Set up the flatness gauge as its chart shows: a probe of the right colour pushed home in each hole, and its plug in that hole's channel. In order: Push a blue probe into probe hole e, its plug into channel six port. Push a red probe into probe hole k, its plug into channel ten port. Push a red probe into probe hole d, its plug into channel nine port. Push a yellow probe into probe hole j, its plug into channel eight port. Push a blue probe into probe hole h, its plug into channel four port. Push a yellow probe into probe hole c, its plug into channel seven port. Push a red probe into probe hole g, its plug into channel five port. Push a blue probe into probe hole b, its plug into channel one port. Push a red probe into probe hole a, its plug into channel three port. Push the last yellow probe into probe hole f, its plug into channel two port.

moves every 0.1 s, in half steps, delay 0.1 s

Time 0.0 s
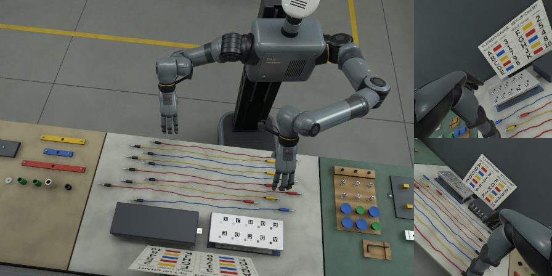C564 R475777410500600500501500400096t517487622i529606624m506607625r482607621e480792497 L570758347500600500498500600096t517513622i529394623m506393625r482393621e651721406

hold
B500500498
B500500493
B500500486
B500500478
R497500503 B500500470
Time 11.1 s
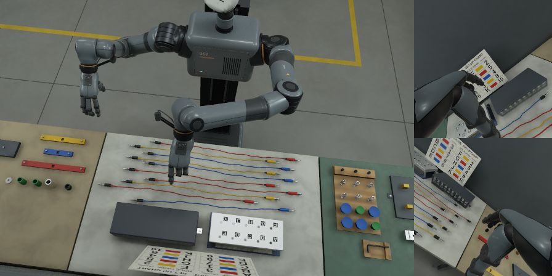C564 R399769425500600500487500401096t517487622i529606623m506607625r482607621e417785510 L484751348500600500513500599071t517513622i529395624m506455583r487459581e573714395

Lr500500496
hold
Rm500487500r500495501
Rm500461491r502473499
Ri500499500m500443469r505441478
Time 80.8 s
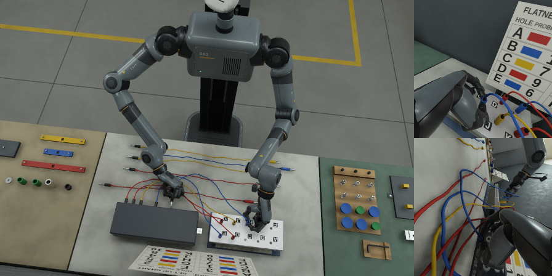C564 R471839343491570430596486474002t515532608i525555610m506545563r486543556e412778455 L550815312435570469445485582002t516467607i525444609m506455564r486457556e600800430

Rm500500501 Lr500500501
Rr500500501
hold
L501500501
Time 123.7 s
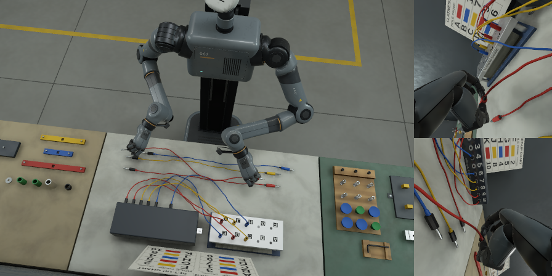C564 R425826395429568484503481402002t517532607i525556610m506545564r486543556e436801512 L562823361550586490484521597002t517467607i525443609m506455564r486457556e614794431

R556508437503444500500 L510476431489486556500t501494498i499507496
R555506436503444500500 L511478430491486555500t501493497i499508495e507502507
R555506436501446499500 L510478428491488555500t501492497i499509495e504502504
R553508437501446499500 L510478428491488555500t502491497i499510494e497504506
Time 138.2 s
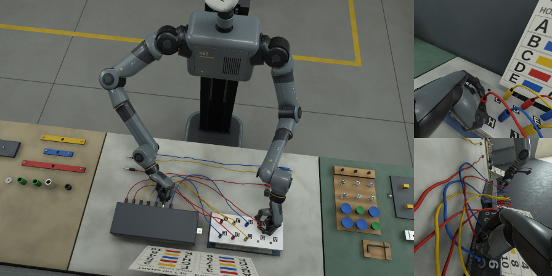C564 R462836342489570429595486471000t515534623i524556625m506544567r487541559e409773455 L563823310436570470445484582002t516468607i525444609m506455563r486457556e603800432

R499500482 Lt502496499i500504498
R501502486 L499504499
Rt509530486m500501499r500501499 Lt502495498i500506497
R499502487 Lt502496499i500505497
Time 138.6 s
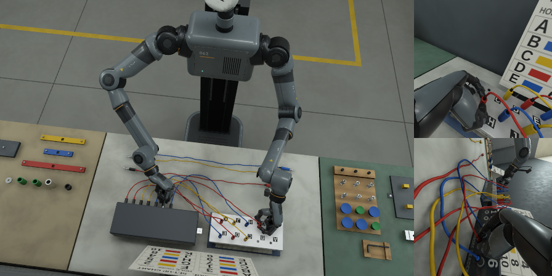C564 R462835340489570429595486471000t514535622i524556625m506544564r487542557e409773453 L563823311436570470445484582002t516468607i525444609m506455563r486457556e603800432

hold
R499502487 Lt502495499
hold
Lt502495498i500506497
Lt502494498i500507496
Lt502492497i499508495
R499502484 Li499509495
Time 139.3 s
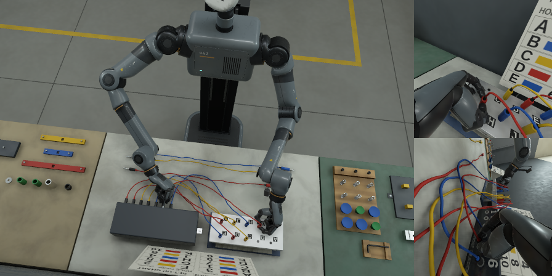C564 R462835340489570429595486471000t514535623i524556625m506545563r486543556e409773453 L563823311436570470445485582002t517467607i525443609m506455563r486457556e603800432

R499502482t510531486 Lt502491496i499510494
R499502479
R498504477
R498504474t505531486
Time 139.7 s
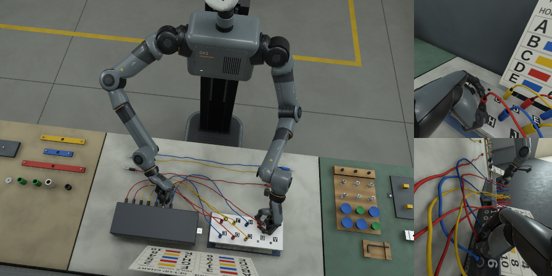C564 R462835339489570429595486471000t516535623i524556625m506545563r486543556e410773452 L563823311436570470445485582002t516467607i525443609m506455563r486457556e603800432

R497504473
R496504469
R497504470
R499502479
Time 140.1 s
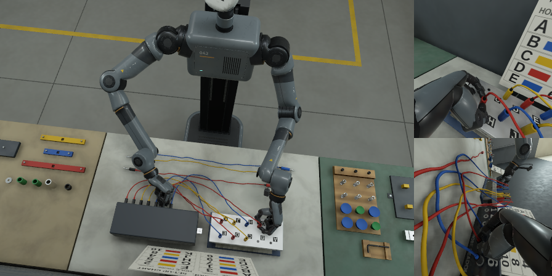C564 R462836336489570429595486471000t513535622i524555625m506545563r486543556e410772451 L563823311436570470445485582002t516467607i525443609m506455563r486457556e603800432

hold
R498504480
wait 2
R499502484t504516495i499483493
R498502489t500499500i500499500
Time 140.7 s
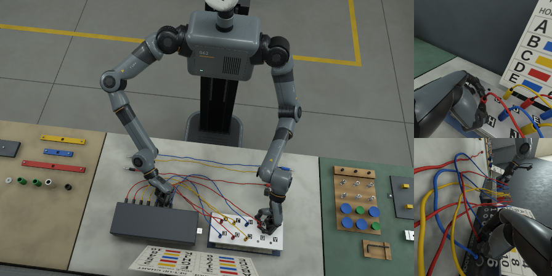C564 R462835336489570429595486471000t513535622i524556625m506545563r486543556e411772450 L563823311436570470445485582001t516467607i525443609m506455563r486457556e603800432

R500498494i500501500
R500494503t500499500i500501500
R501484510t500499500i500502500
R502474517t500498500i500502500
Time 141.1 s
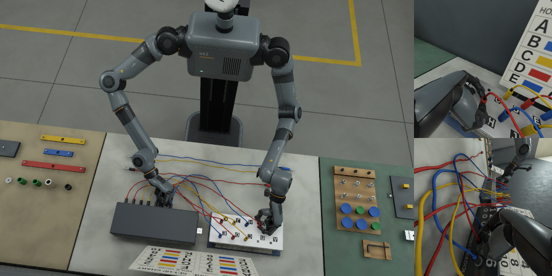C564 R462835336489569429595486471002t513532623i524558625m506545563r486543556e410772451 L563823310436570470445484582002t516468607i525444609m506455563r486457556e604800432

R502466523t502494500i501507500m500499504r500499504 L500504497
R502462523i501507500m500500506r500498506
R501466518t503497501m500500506r500497507
R501476513t502499501m500500506r500499505
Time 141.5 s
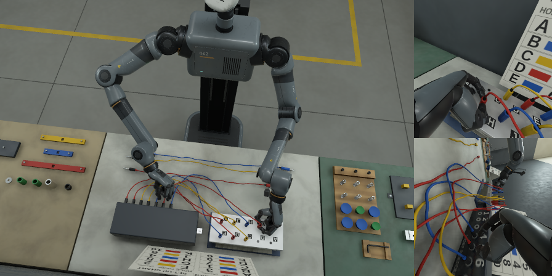C564 R462828341489569429595486472009t515528623i525563625m506544567r487541560e406768454 L563823310436570470445484582002t516468607i525444609m506455563r486457556e603800432

Rm500500505r500500504
R500498500m500499505
R501500499r500500502 L501504499
hold
hold
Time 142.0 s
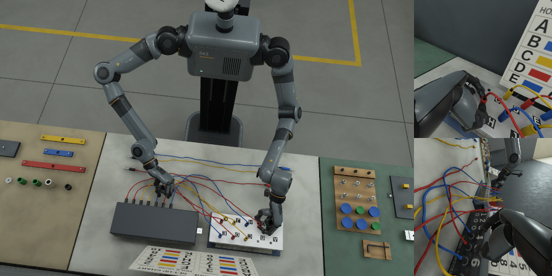C564 R462824343489569429595486471011t516527624i525565625m506544575r487540566e405766456 L563823310436570470445484582002t516468607i525444609m506455563r486457556e603800432

R500502497t500496501i500506502
Rt500484502i502519503
Rt500470500i503531500
Rt500466498i503532497
Rt500474496i502522496
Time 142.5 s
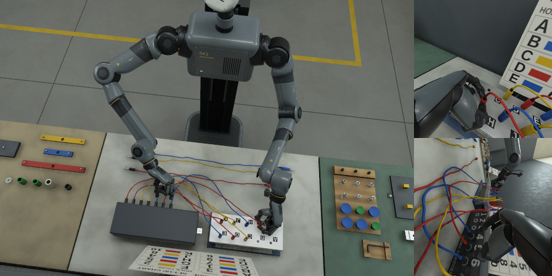C564 R462825343489569429595486471033t516513626i527583628m506543575r487540566e405766456 L563823310436570470445484582002t516468607i525444609m506455563r486457556e603800432

hold
hold
hold
Rt501499500
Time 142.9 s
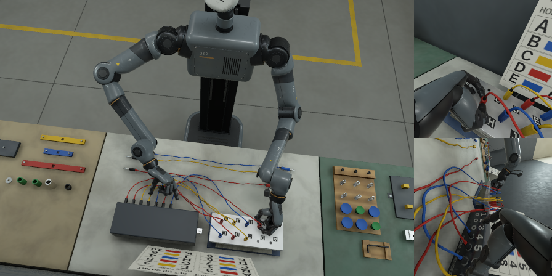C564 R462825343489569429595486471070t516488622i529605624m506543575r487540566e405766456 L563823310436570470445484582002t516468607i525444609m506455563r486457556e604800432

hold
hold
hold
R500498503500504500500t500504501i500497501 L501502499t502494498i499506496
R498494507500508500500t500509502i499491501 L504500502t501499499i500502499
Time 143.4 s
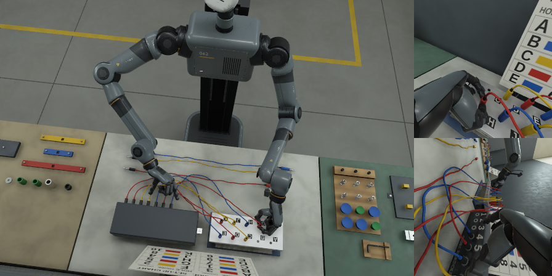C564 R462825343489569429595486471071t517487622i529605624m506543575r487540566e405766456 L563823310436570470445484582002t516468607i525444609m506455563r486457556e604800432

R497494517500514500500t500511502i499489501 L510494505t500501500i500499500
R492496527500520500500t500512500i499488499 L515488510500500497500t500502500i500498500
R489500538499530499500t500511496i499490494 L521482516502500493500t500502500i500497500
R484502545499538499500t500510491i499488488 L523482525503502489500t500504500i501493500m500501502r500501502
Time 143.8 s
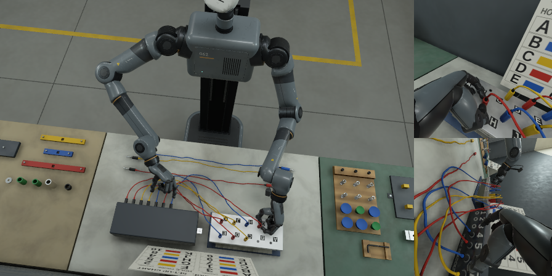C564 R461824346482570430592486462053t517498624i528593625m506543575r487540566e405771462 L565822311436571470444485582003t516469607i525443609m506455563r486457556e605800433

R480506554497546500500t500512485i499488485 L527484535502504482500t501506501i501491500m500500506r500501505
R478508559497550500500t500511487i499490489 L530490544504506475500t501504501m500500506r500501505
R476510563497554500500t500511492i499490495 L532496552505508468500m500500506r500501505e543490526
R475510564497556500500t500510497i499490499 L533502559506510462500m500500505r500501505
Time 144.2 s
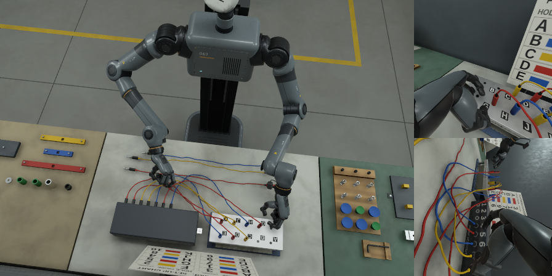C564 R458825356465569437578485440033t517512613i527578612m506543575r487540566e412787478 L570819317444578472444489582011t517473607i526436609m506456567r487458559e611800437

R476512566497556500500t500505499i500495500 L534510566507512455500m500501505r500501505
R478512564497556500500t500503500i500496500 L534514575509514451500
R479512560499552501500i500498500 L535516576509514451500m500500502
R481512556499548501500t500501500 L535520576510514449500
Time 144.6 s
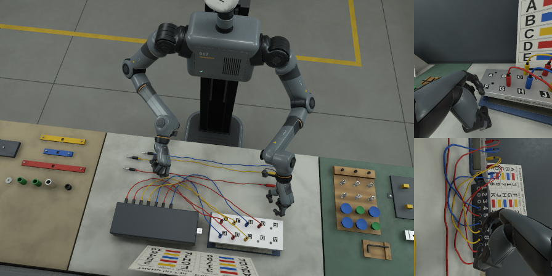C564 R451828372442569457544482412018t518522608i526569609m506543575r487540566e425800491 L579821333472594480451504587013t517474608i526433609m506456574r487460566e620797444

R484512550500544500500t500503500e544524524 L533522576509514448500e543474534
R486512546500540500500t500501499i500498499e538518517 L533522576509514448500
R487512545500538500500t500504498i500495498m500500498r500500498 L531522578509514448500
R489512541500534500500t500500499i500499500m500501500r500500501 L531522578509514448500
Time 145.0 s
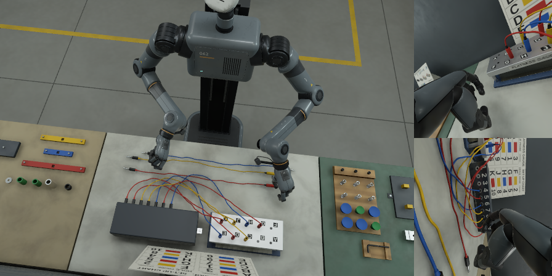C564 R447830384431569477514481403014t518524608i526566609m506543575r487540566e435805497 L588825350507599486463515592013t517474608i526433609m506456575r487460566e629792452

R489512538500532500500t500503499i500498499m500500499r500500499 L531524578509514448500
R490512534499530501500t499500501i500503501m500500501r500500501 L533526576509512448500
R490514531500528500500 L531528575509512448500e525474521
R490518531500524500500 L528530572509512451500
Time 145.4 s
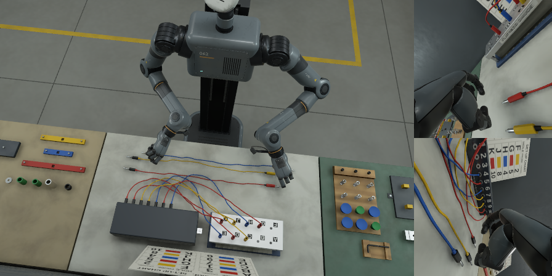C564 R444833393428569494490480402011t518526607i526564608m506544574r487540566e442808500 L596830366543590489480521596013t517474608i526433609m506456575r487460566e635788459

R493518525500520500500 L526532563507510458500
R495518518500516500500 L521530549505508468500
R497516511500510500500 L514526530505506479500
R498512504500504500500 L507522513503502489500
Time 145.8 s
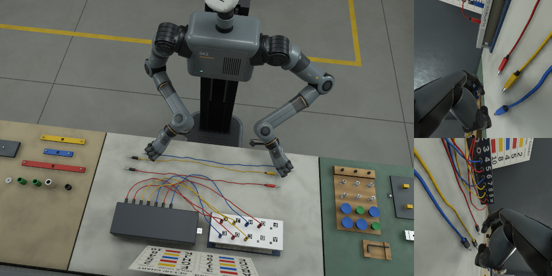C564 R443836399428569505475480405013t517526607i526566609m506544575r487540566e447809501 L603836380567573488494521598013t517474608i526433609m506456575r487460566e639784463

R499508501 L503514506
hold
hold
hold
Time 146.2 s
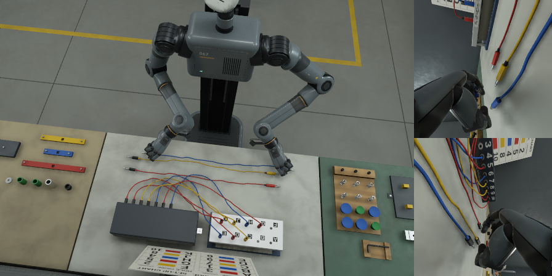C564 R442838400428569506473480406013t517526607i526566609m506544575r487540566e447809502 L604839382571570488496520598013t517474608i526433609m506456575r487460566e638785464

hold
hold
R500498503
R501496504
hold
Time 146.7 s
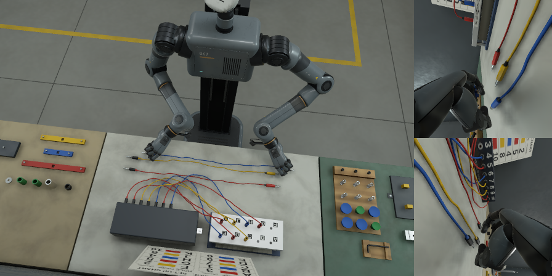C564 R442838400428569506473480406013t517526607i526566609m506544575r487540566e447809502 L604838382571570489496520598013t517474608i526433609m506456575r487460566e638785464

hold
hold
R499508501500498500500 L499506501500506500500
R499516501500496500500 L498514504500510500500
R499524501500494500500 L498520504501514499500
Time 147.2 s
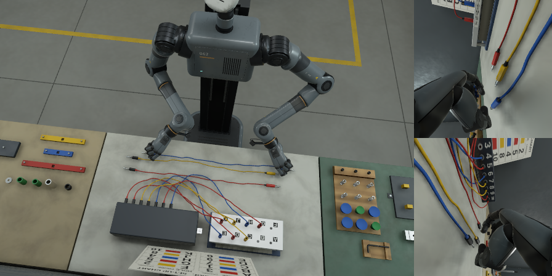C564 R442838400428569505474480406013t517526607i526566609m506544575r487540566e447809502 L604839382571570488498520598013t517474608i526433609m506456575r487460566e639784464

R500526500500494500500 L500524503501514499500
R500528500 L501526501500510500500
R500526500500498500500 L501524501
R500518500 L499520501
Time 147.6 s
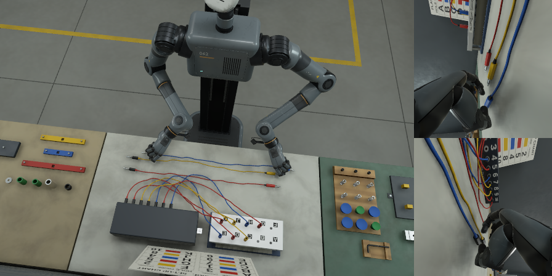C564 R442844400428569503477480405013t517526607i526566609m506544575r487540566e446808504 L604844382570569482507519598013t517474608i526433609m506456575r487460566e640782465

R500512500 L499512501
hold
Lt501500500
Rt501500500 Lt501500500
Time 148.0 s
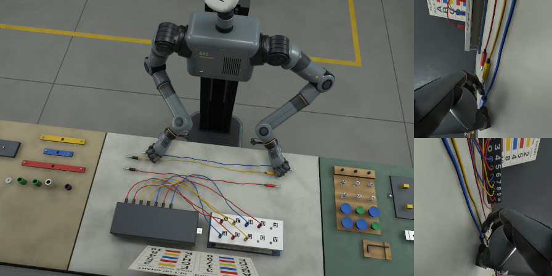C564 R442846400428569503478480405013t516526607i526566609m506544575r487540566e446808504 L604846383569569481507519598013t516474607i526433609m506456575r487460566e639783465

hold
Rt501502500i500498500 Lt501497500i500503500
Rt501505500i500495500 Lt501495500i500505500
hold
Ri499495500 Li500505500
R499500499i499495500 L501502499i499505500
